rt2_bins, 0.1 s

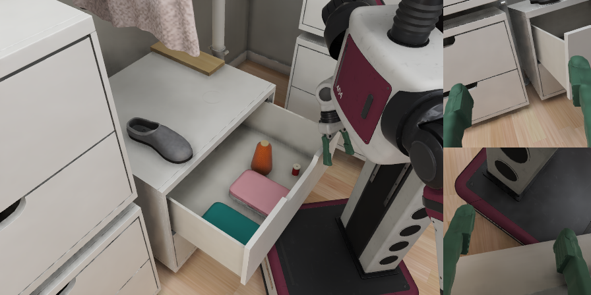R -39 -199 171, -18 51 -84, 92 40 4, 84. L 299 326 232, 53 -84 -7, -84 -54 3, 100. Camera 461 520 1020, -12 -69 -72, -99 15 1

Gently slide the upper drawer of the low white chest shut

0 133 123 127 130 128 114 41 128 128 128 128 128 128 0
